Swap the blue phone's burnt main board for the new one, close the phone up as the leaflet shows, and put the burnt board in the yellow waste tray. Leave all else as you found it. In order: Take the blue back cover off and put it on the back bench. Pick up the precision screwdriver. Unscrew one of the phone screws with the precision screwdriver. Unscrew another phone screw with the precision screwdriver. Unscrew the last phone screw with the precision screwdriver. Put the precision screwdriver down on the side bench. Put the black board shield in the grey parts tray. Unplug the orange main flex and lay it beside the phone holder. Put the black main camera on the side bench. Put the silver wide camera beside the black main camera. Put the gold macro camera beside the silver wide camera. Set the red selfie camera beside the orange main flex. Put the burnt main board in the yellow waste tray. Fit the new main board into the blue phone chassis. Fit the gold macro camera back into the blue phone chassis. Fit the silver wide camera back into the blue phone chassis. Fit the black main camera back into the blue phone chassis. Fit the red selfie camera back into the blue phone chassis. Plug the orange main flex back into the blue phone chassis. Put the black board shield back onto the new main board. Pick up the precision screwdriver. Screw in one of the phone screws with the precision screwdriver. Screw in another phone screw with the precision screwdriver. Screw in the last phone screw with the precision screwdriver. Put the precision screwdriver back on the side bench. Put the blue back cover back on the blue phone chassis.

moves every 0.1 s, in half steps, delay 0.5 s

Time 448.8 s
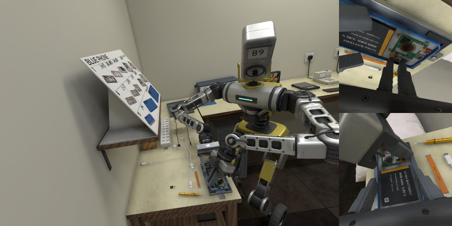C524 R525646395503557418400500497068e492613505 L517647380447584486525500403010e608592352

hold
R500510500
hold
hold
R499508503 L497494499
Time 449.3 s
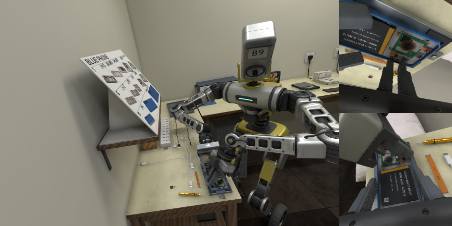C524 R525646395503557418400500497068e492614505 L517646380447584486525500403010e608592352

L491486500
R498510501 L468480504
L443480508
L422488510500506500500
L408498510500510500500
L404506511500514500500
L406512511501518502500
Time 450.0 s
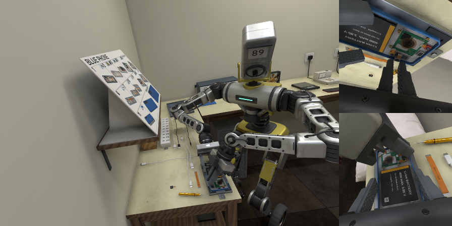C524 R525646395503557418400500497068e492614505 L515644381447584486525500403010e606590353

L421516508501516502500
L439518505501514502500
R501508502 L459522504
L476524502498502501500
L487522500
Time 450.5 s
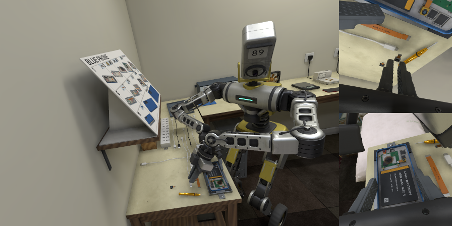C524 R525646395503556418400500497068e492614505 L492643383447584491516500401010e587592364

L495518498
hold
L500502500
hold
hold
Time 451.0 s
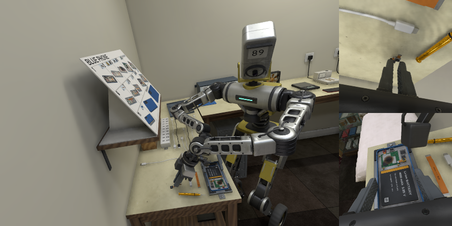C524 R525646395503557418400500497068e492614505 L479648384446584496508500400010e579596371

hold
L500502500
hold
L500504500
L500504500
L500504500
hold
L500504500
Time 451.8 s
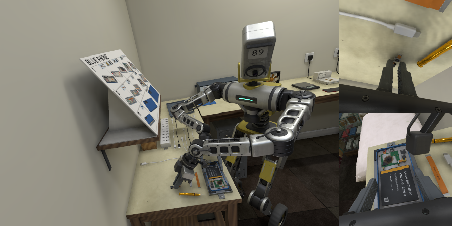C524 R525646395503557418400500497068e492614505 L479650384445584495508500400010e579597371

hold
L500500500
hold
hold
hold
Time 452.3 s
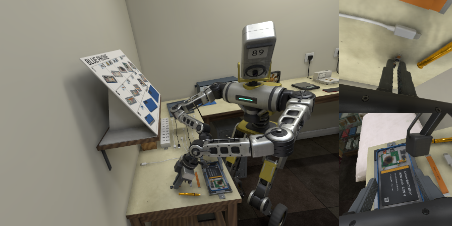C524 R525646395503557418400500497068e492614505 L479651384445584495508500400010e579597371

hold
hold
L499500498500500500504
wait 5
L498494501500500500505
L504484500
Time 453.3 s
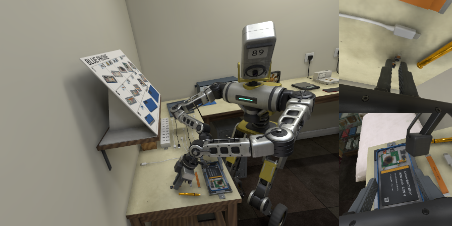C524 R525646395503557418400500497068e492614505 L479650384445584495508500400014e579597371

L530474500
L558470499500500500496
L578476497500498500500
L588486496502494499500
L595492495502492499500
L594496498502490499500
L580498498501490497500
R498510501 L562502497501492497503
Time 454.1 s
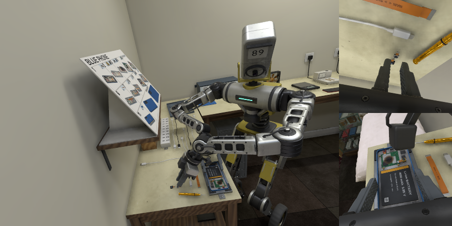C524 R525646395503557418400500497068e492614505 L488645385445583495508500400015e588593363

L542510498
L529516498500500500494
L516516500
L507514501
hold
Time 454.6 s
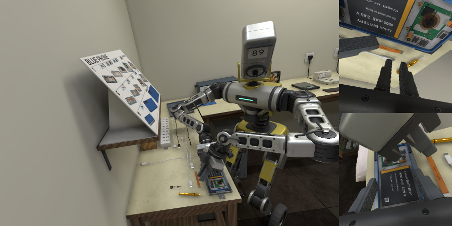C524 R525646395503557418400500497068e492614505 L511642384446584491516500401015e605592353

hold
hold
hold
hold
L501502497
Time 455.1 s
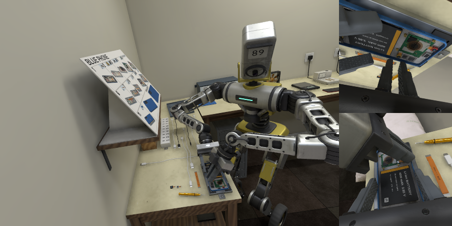C524 R525646395503556417400500496068e492614505 L517646384446584491517500401012e609594352

L503504496
L503506496
L501504497
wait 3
L499502498
L500504500
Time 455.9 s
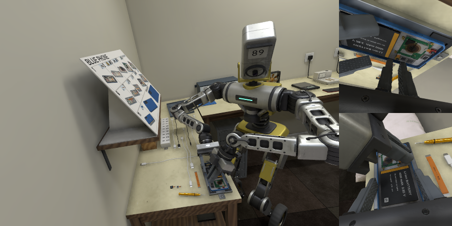C524 R525646395503556417400500497068e492614505 L518646383446584491517500401012e609594352

hold
L500502500
hold
L500502500
L500504500
hold
L500500500
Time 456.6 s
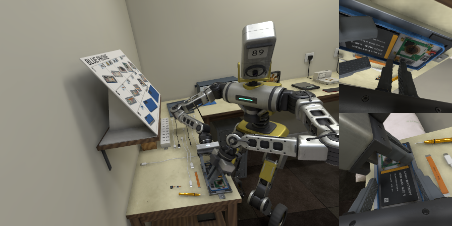C524 R525646395503556417400500497068e492614505 L518647383446584491517500401012e610594352

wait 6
L499502498500500500503
hold
L500500500500500500495
hold
hold
hold
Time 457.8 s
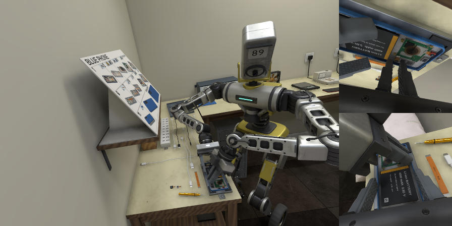C524 R525646395503556417400500497068e492614505 L518647383446584491517500401015e610594352

hold
hold
L500502500500500500503
L500502500500500500503
L500502500500500500503
L499500498500500500496
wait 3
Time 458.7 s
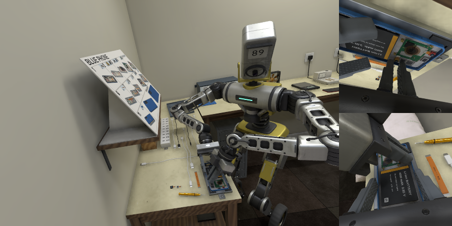C524 R525646395503556417400500497068e492614505 L518647383446583491517500401012e610594352

hold
L498494501
L489486501
L462480502
L434480503
L414490505500506500500
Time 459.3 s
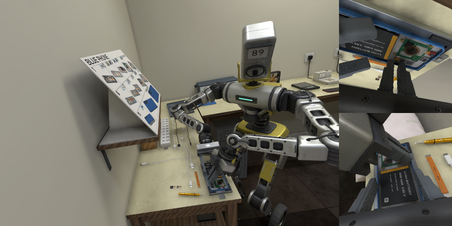C524 R525646395503556417400500497068e492614505 L518647383446583491517500401008e610594352

L404504503500510500500
L412514506500512500500
L427518507500512500500
L450520504
R501508502 L471522502500502500500
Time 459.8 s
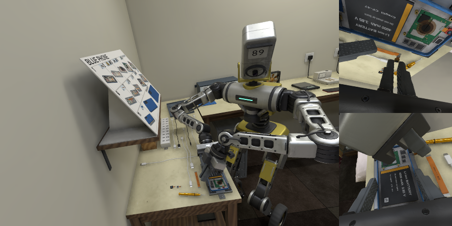C524 R525646395503556417400500497068e492614505 L505643384446584492515500401008e599593356

L487520500
L494516501
L497510499
hold
hold
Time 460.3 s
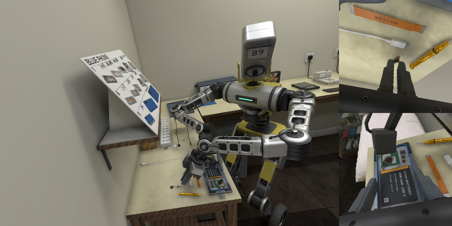C524 R525646395503557418400500497068e492614505 L487648385446584496508501400008e586596365

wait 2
L500502500
L500504500
hold
L500502500
L500504500
hold
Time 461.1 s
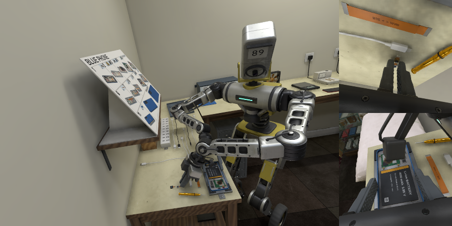C524 R525646395503557418400500497068e492614505 L487650385446584496508500400008e585597366

hold
hold
hold
hold
hold
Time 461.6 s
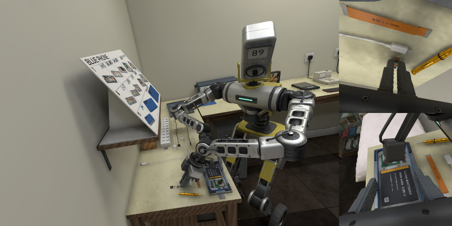C524 R525646395503557418400500497068e492614505 L487651385446584496508500400008e585597366

hold
hold
L500500500500500500504
hold
L497500499500500500503
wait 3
L502494499
L502486499
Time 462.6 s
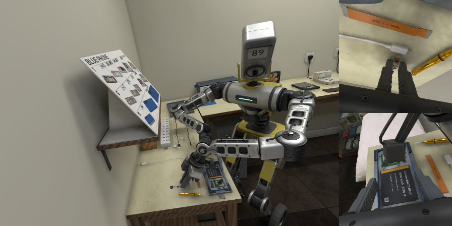C524 R525646395503557418400500497068e492614505 L487651385446584496508500400015e585597366

L504482495500492496500
L510482493502484490500
L519482490504476486500
L529486487506472486500
L537488485505470484500
L542490482504470482503
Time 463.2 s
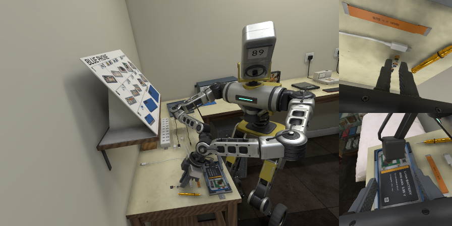C524 R525646395503557418400500497068e492614505 L487649385446584496508500400015e585596366

L542494482505470484500
L541496483506470486495
L538498487510472485500
L534498491513472486500
L531500490514472488500
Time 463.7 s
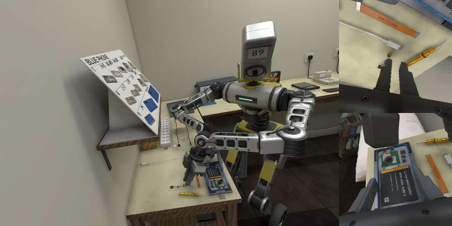C524 R525646395503557418400500497068e492614505 L495644382460591488533501406016e585591365

L529500491514472488500
L528502492516470487500
L528500492517470489503
L529500491515472490500
L529498491514472488495e510494493
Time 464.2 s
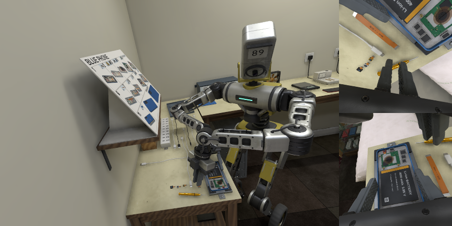C524 R525646395503557418400500497068e492614505 L505643378476596487558504419013e587590363

L528500492514472488500
L528500492515472490500
L529500496517470489500
L529498498514470488500
L526500498513472491500
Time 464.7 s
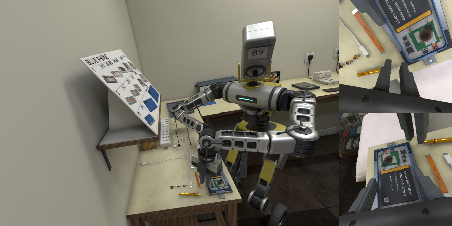C524 R525646395503557418400500497068e492614505 L514643376489599497579507439016e590590361

L527500499515472494500
L530502502514470497500
L530504505513468500500
L527506504513468500500
L522508504513470500500
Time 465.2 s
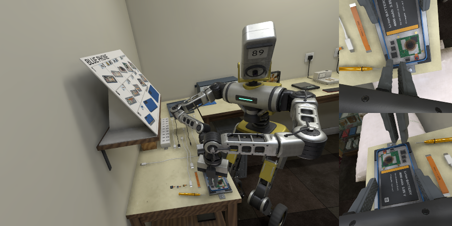C524 R525646395503557418400500497068e492614505 L521642375498600510593505465011e594592359

L514510504510478502500
L505514502507486501500
L501516502e508502498
L500514500500498500500
L500508500
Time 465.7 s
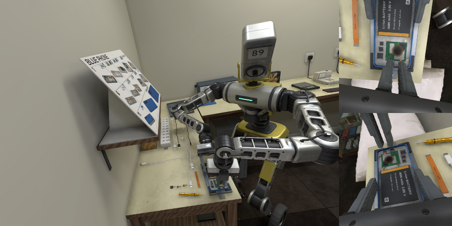C524 R525646395503557418400500497068e492614505 L529643375495597522600506495011e604595354

hold
R498510501
hold
hold
hold
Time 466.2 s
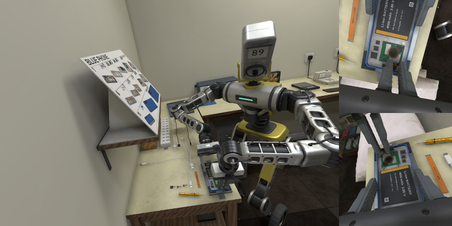C524 R525646395503557418400500497068e492613505 L531647376492596525600507504011e607597353

L498502501
L498504501
hold
L500504500
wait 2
L499502498
L499504498
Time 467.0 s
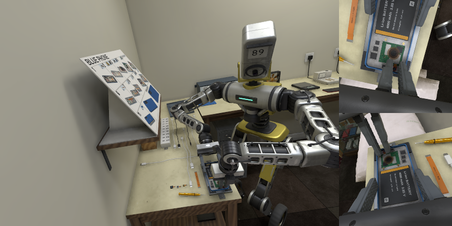C524 R525646395503556417400500496068e492614505 L530647376492596525600507504011e606597353

L498504501
hold
hold
hold
L500500500500500500503
L500500500500500500503
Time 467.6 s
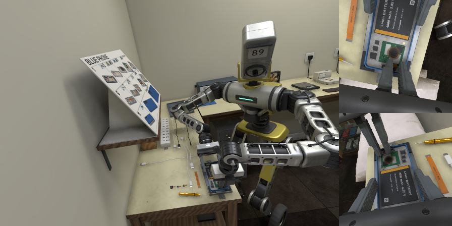C524 R525646395503556417400500496068e492614505 L530648376492596525600507504011e606597354

L499500498500500500493
hold
hold
hold
hold
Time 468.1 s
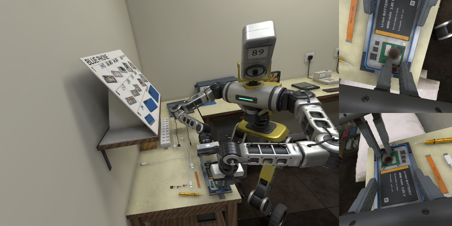C524 R525646395503556417400500496068e492614505 L530648376492596525600507504014e606597354

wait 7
L500498500
L500496500
hold
L500498500
hold
hold
L499498498
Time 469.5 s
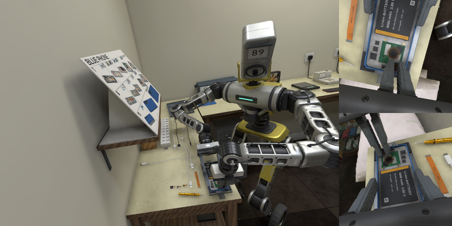C524 R525646395503556417400500497068e492613505 L530648376492596525600507504007e606597354

hold
hold
L498500501
hold
hold
L499492498
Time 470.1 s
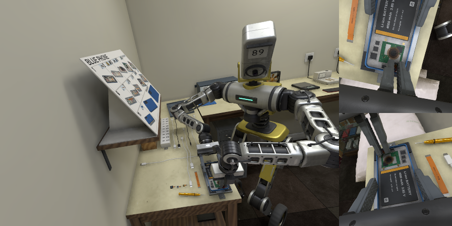C524 R525646395503556417400500497068e492614505 L530647376492596525600507504007e606597354

L490484498
L460480501502500499500
L428484505501500497500
L412502506501500493500
L413520503500498491500
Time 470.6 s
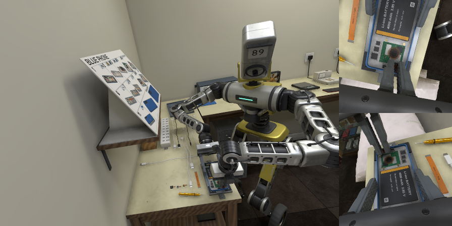C524 R525646395503556417400500497068e492614505 L530646376492596525600507504007e606596354

L437526502
L465526503
R501508502 L485524501500500500500
L493520499
R500510500 L497512499
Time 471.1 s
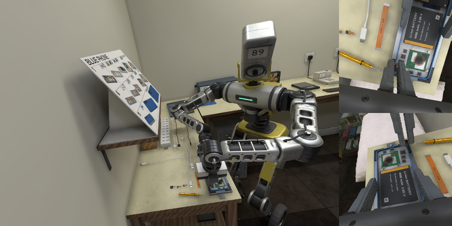C524 R525646395503556417400500497068e492614505 L512645377497596526600502505007e586595365

hold
hold
R499508503
L500502500
R498510501 L500504500
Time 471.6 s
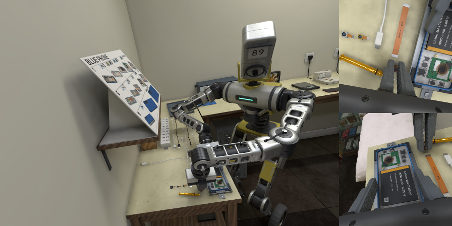C524 R525646395503557418400500497068e492614505 L507650377497596526600501505007e580597370

L500504500
hold
L500504500
hold
L500504500
hold
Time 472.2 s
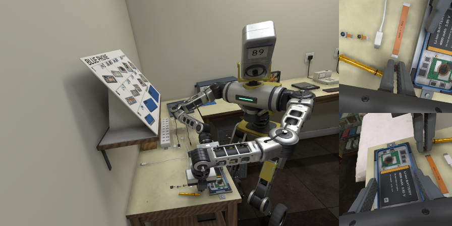C524 R525646395503556418400500497068e492614505 L507651377497596526600502505007e580597370

L500500500
hold
hold
hold
hold
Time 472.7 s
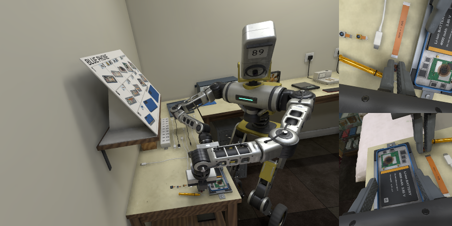C524 R525646395503556417400500497068e492614505 L507651378497596526600502505007e581597370

hold
L499500498500500500505
hold
hold
L498502501
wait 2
L500500500500500500504
hold
L499500498500500500497
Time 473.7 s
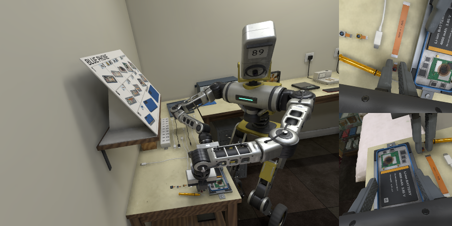C524 R525646395503556417400500497068e492614505 L507651377497596526600502505012e580597370

hold
hold
R501504502 L500494500
R500500500502500499492 L503484501500500500505
R502498495497500499500 L507474501
